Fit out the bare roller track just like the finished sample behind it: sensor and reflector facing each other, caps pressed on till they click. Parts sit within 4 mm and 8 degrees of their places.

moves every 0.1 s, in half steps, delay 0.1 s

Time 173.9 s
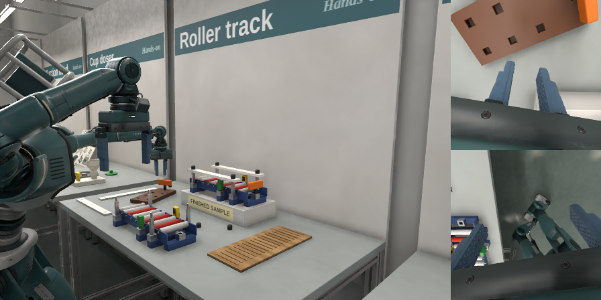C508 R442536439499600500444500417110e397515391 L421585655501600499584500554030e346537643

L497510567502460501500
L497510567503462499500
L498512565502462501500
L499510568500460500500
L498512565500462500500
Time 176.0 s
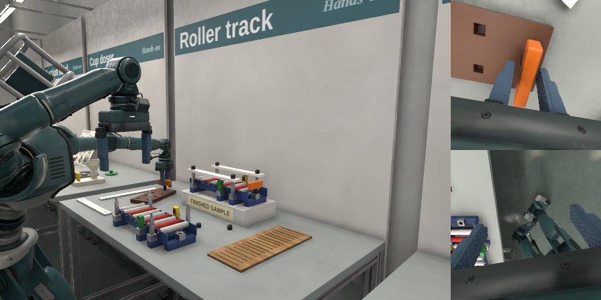C508 R442536439499600500444500417110e397515391 L421604683501600500541500591030e359542640

hold
hold
hold
hold
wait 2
L500484500
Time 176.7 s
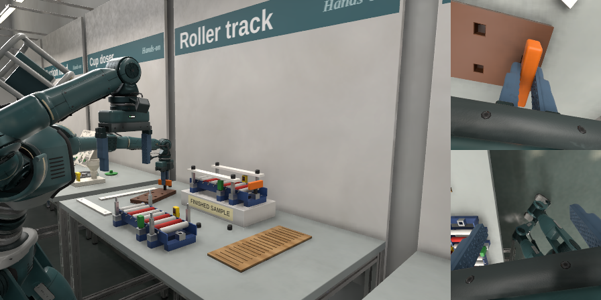C508 R442536439499600500444500417110e397515391 L421604683501600500541500591015e359542640

L500462500
L502430494500498500500
L504408484500496500500
L511408457500492500500
L517424430500486500500
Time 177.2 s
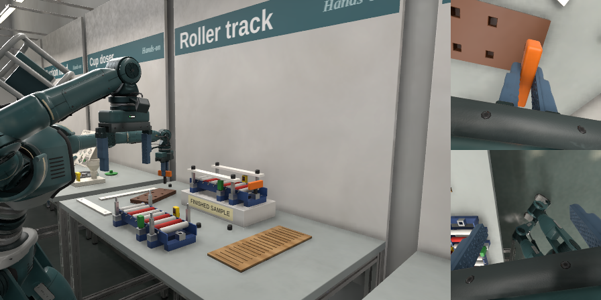C508 R442536439499600500444500417110e397515391 L421589681501600501539499592015e358538640

L525448407500482500500
L529470396498480499500
L530488387497478501500e494494500
L530496386497478501500e505490498
L531498384498478499500
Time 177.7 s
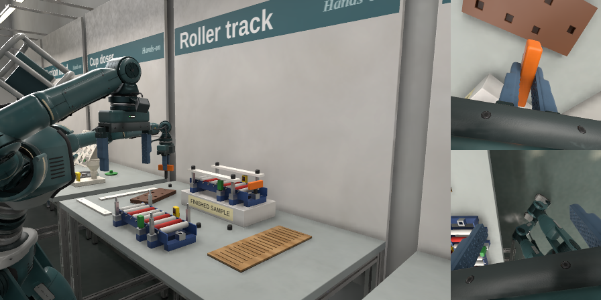C508 R442536439499600500444500417110e397515391 L427579656501600501523499597015e353534641

L531498384498476499500
L530498386498476499500
L530500387499478502500
L530500387499478502500
L530498386500478500500
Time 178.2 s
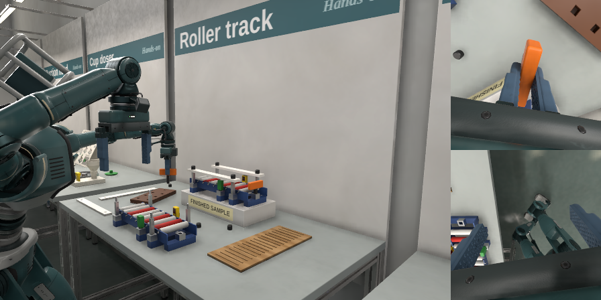C508 R442536439499600500444500417110e397515391 L435578623500600500500500600015e362533639

L529498385498478499500
L529498385498478499500e554486473
L530498387498476499500e561486467
L530498387500476500500
L528500387500478500500
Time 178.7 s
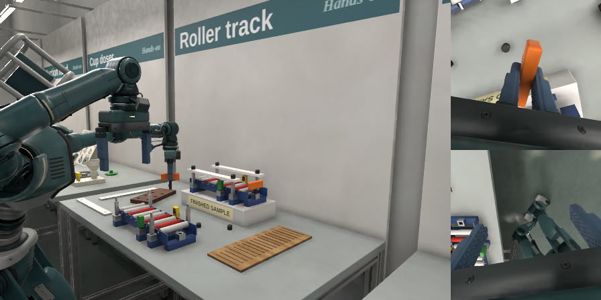C508 R442536439499600500444500417110e397515391 L442578593500600500480500598015e377531631

L530498387500478500500
L530496387498478499500
L530498387498478499500
L530498387500478500500
L530498386500478500500
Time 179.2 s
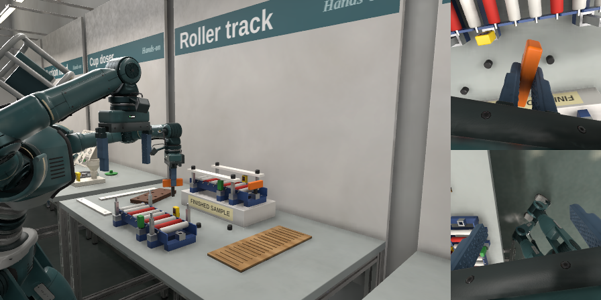C508 R442536439499600500444500417110e397515391 L449578564500600500461500592015e394529615

L530498386501478498500
L532498388499478497500
L532498388498478499500
L529500389500478500500
L529506389500478500500
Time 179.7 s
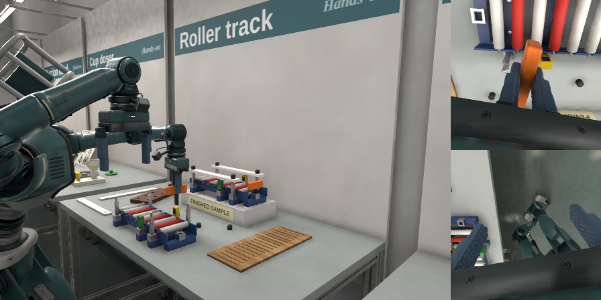C508 R442536439499600500444500417110e397515391 L457577534500600500443500582015e407528591

L530514394501478498500
L525542413501482498500
L517566436501488498500
L510568467498494499500
L503550491
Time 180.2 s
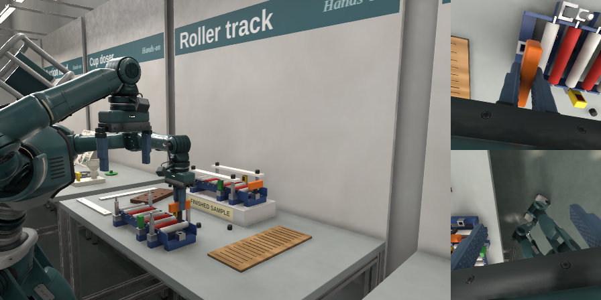C508 R442536439499600500444500417110e397515391 L462587514500600500432500574015e412532572

L501526503
hold
hold
hold
L500502500
L500506500
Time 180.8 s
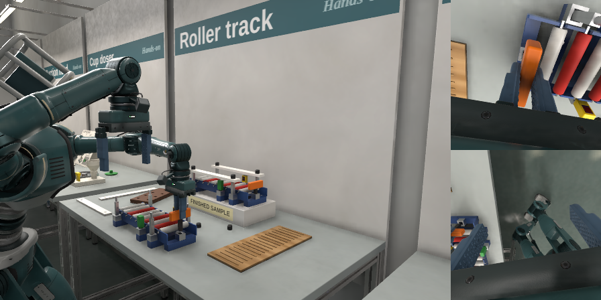C508 R442536439499600500444500417110e397515391 L462592514500600499432501574015e412536571

L497510501503500499500
L497510501
L500510500
L500512500
L500512500
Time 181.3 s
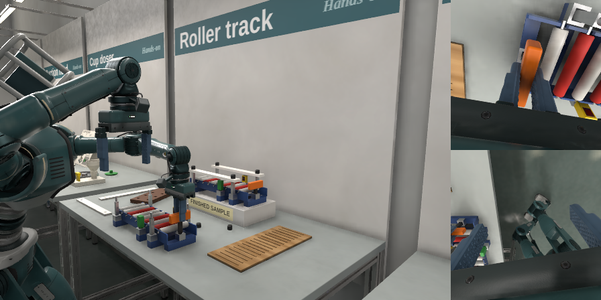C508 R442536439499600500444500417110e397515391 L462595514501600500432500574015e412537571

L500510500
L500510500
L500512500
L500512500
L500510500
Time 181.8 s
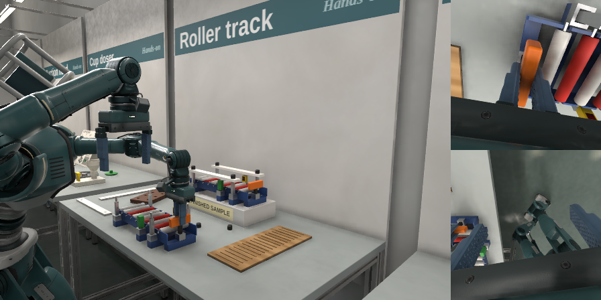C508 R442536439499600500444500417110e397515391 L462597514501600500432500573015e412538571

L500510500
L500510500
L500508500
hold
hold
L500500500
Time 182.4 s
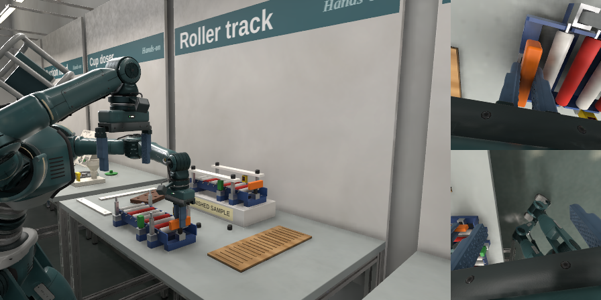C508 R442536439499600500444500417110e397515391 L462599514501600500432500573015e412539571

hold
hold
hold
L500500500500500500510
L500500500500500500509
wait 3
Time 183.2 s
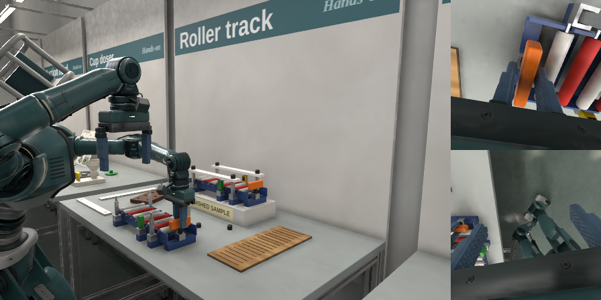C508 R442536439499600500444500417110e397515391 L462599514501600500432500574024e412539571

hold
hold
L500484500
L500462500
L499432502
L497412508
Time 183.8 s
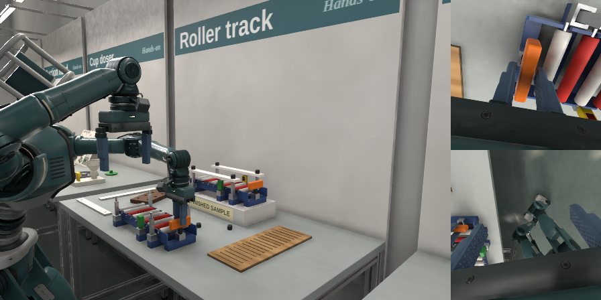C508 R442536439499600500444500417110e397515391 L462594514501600500432500574024e412535571

L481422536
L463446567499500502524
L450476592
L445494599
L443504599500500500500
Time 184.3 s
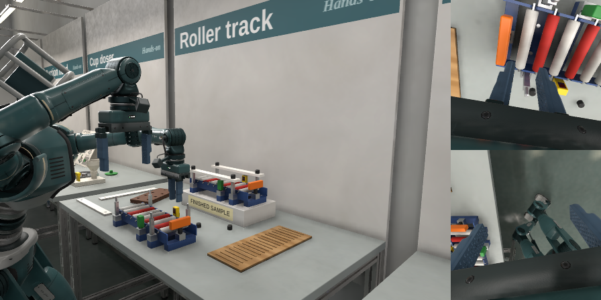C508 R442536439499600500444500417110e397515391 L456580526501600500432500573034e409529586

L445506599
L445506601
L445506601
L443506599
L443508599
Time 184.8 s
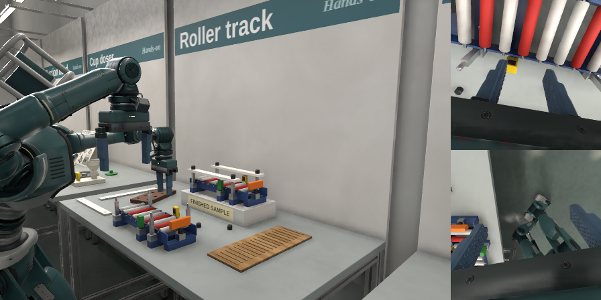C508 R442536439499600500444500417110e397515391 L440581555501600500432501573048e392530617

L443508601
L445506601
L445504599
L443504599
L444506597
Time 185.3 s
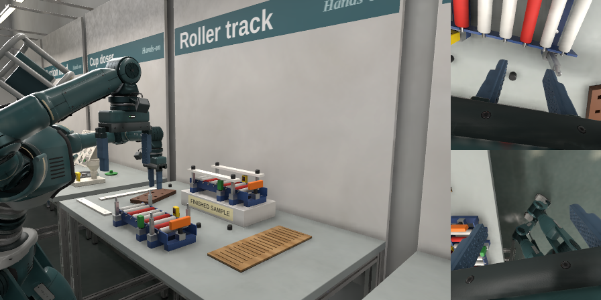C508 R442536439499600500444500417110e397515391 L428582578501600500432501573048e374532633

L445506599
L445504599
L445504599
L444504597
L443506599
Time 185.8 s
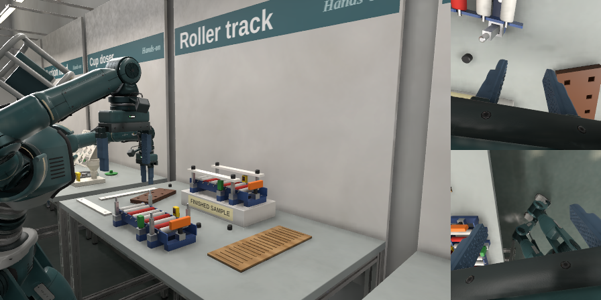C508 R442536439499600500444500417110e397515391 L412583607501600500432501574048e343536643

L443506599
L445504599
L445504599
L443504599
L443506599
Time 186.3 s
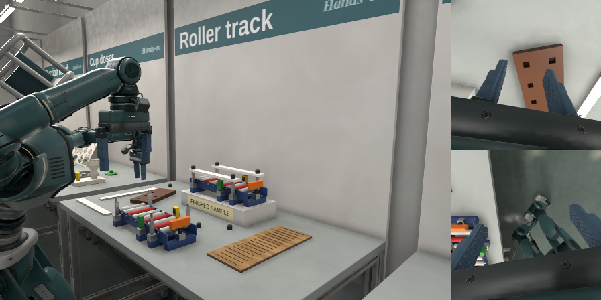C508 R442536439499600500444500417110e397515391 L400584630501600500432501574048e325538643

L444504597
Re500500500 L444504597499500502500e455510488
L442504596
L444506597
L444508597
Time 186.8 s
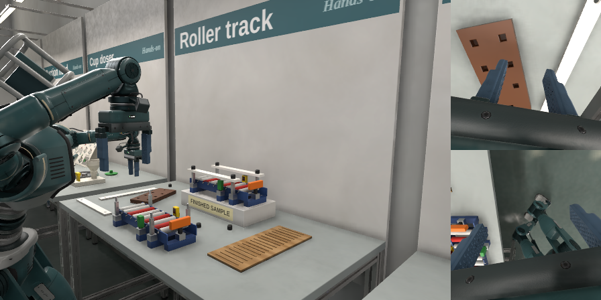C508 R442536439499600500444500417110e397515391 L386585656501600499432501574048e312540640

L449516588
L456528576
L473538546
L489536517
L500522500
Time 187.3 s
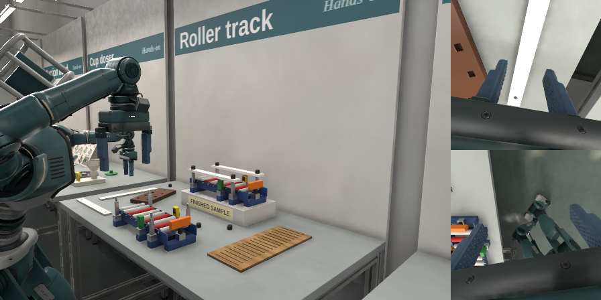C508 R442536439499600500444500417110e397515391 L374592677501600499432501574048e308540639

L501508498
hold
hold
L504512501
L505528504
L503550503
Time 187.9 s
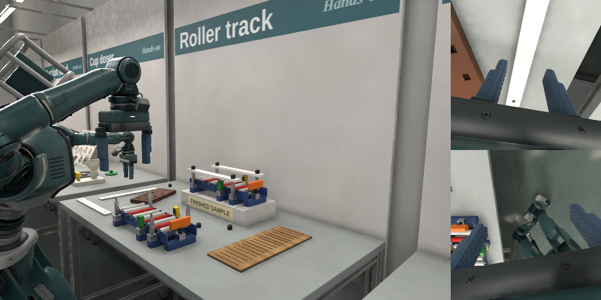C508 R442536439499600500444500417110e397515391 L374596677501600500432501573048e308540639

L501566503503500499500
L500574500
L500570500
L500556500
L502538501
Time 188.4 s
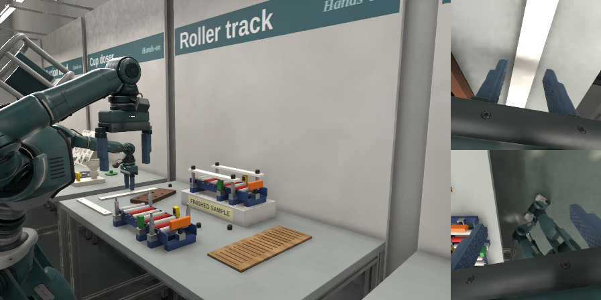C508 R442536439499600500444500417110e397515391 L375613677501600501432500573048e311540640

L500520500
hold
hold
L500500500500500500460
L500500500500500500460
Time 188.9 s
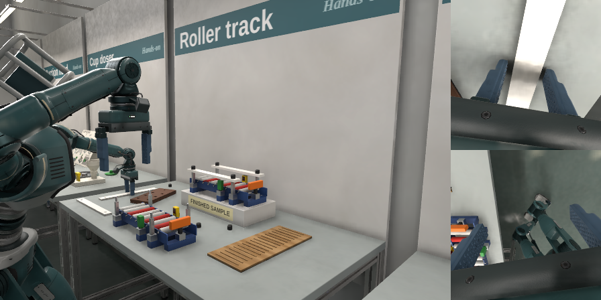C508 R442536439499600500444500417110e397515391 L375616677501600501432500573048e311540640

L500500500500500500460
L500500500500500500460
hold
hold
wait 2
L500482500e495506496
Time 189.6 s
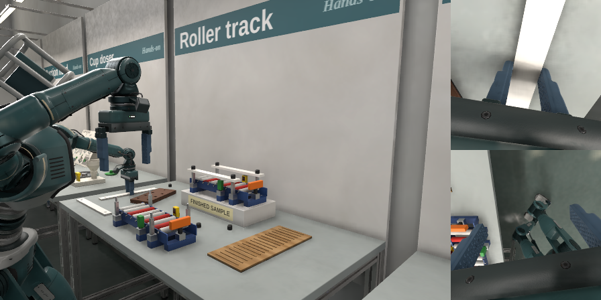C508 R442536439499600500444500417110e397515391 L375617677501600501432500573034e311540640

Re496496499 L501462496e489508496
L506432483500504500500
L511412468500512500500
L515410446499518502500
L523420425497524501500
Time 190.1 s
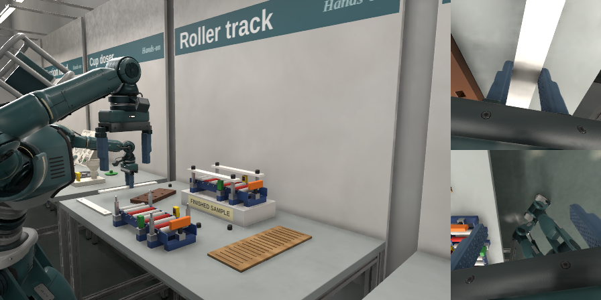C508 R442536440499600500444500417110e396514391 L376604674501600501435500576034e308540639

L529438408497530501500
L532454399498532499500
L535470391500534500500
L535480389500536500500
L536486388497536501500
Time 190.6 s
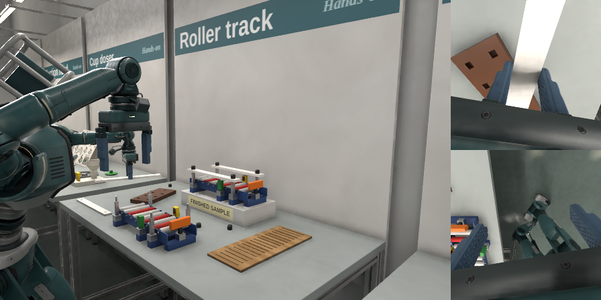C508 R442536439499600500444500417110e396514391 L383588648501600501460499591034e308540639

L536488388497536501500
L534488387497536501500
L535488385498536499500
L536488388498536499500
L536488388498536499500
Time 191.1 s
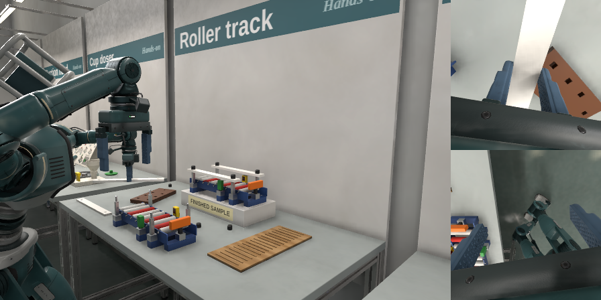C508 R442536439499600500444500417110e396514391 L391585621501600500488500599034e318538642

Re498500499 L536488388497536501500e595484509
L534488387499536502500
L535486389500536500500
L534488389498536499500
L536488388498536499500
